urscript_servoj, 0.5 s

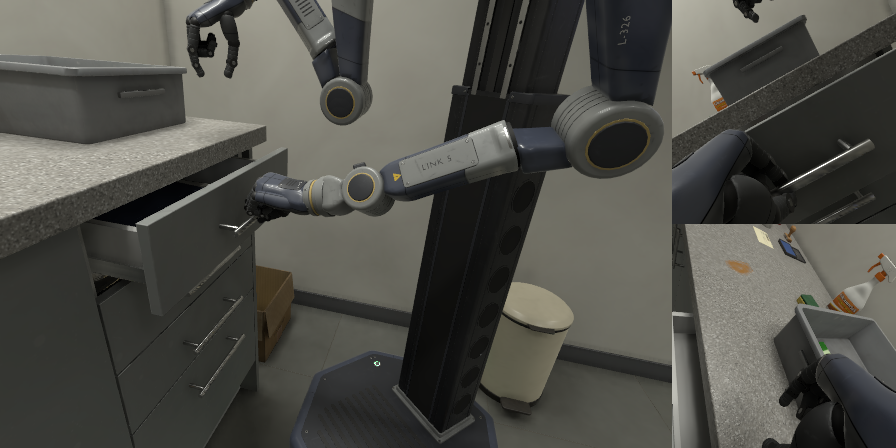R joints 93 8 -42 136 35 -111 -28, 306 -339 1035, 0 0 -100, 100 0 0, 22, tips 15 21 124, 15 72 125, 6 44 74, -10 41 66, -22 39 60. L joints 10 -16 -53 71 -46 13 39, 278 -181 790, 25 -55 -80, -58 58 -58, 0, tips 15 -44 123, 16 -56 125, 6 -44 70, -10 -40 63, -21 -39 56. Torso joints 675. Camera 495 420 1067, -49 -77 -41, -85 52 7
servoj([1.6169, 0.1364, -0.7394, 2.3705, 0.6115, -1.9321, -0.4815]) # right
rq_move(197) # right
set_thumb([0.015, 0.021, 0.124]) # right
set_index([0.015, 0.072, 0.125]) # right
set_middle([0.006, 0.044, 0.074]) # right
set_ring([-0.010, 0.041, 0.066]) # right
set_little([-0.022, 0.039, 0.060]) # right
servoj([0.1808, -0.2809, -0.9210, 1.2452, -0.8066, 0.2208, 0.6868]) # left
rq_move(255) # left
set_thumb([0.015, -0.044, 0.123]) # left
set_index([0.016, -0.056, 0.125]) # left
set_middle([0.006, -0.044, 0.070]) # left
set_ring([-0.010, -0.040, 0.063]) # left
set_little([-0.021, -0.039, 0.056]) # left
set_torso([0.675])

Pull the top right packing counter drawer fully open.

servoj([1.6169, 0.1350, -0.7400, 2.3685, 0.6091, -1.9301, -0.4835]) # right
rq_move(196) # right
set_middle([0.006, 0.044, 0.075]) # right
servoj([-0.1398, -0.6062, -0.4384, 1.4418, -0.9318, 0.4324, 0.6774]) # left
set_thumb([0.021, -0.078, 0.101]) # left
set_index([0.025, -0.018, 0.102]) # left
set_middle([0.006, -0.044, 0.066]) # left
set_ring([-0.010, -0.041, 0.058]) # left
set_little([-0.021, -0.040, 0.053]) # left
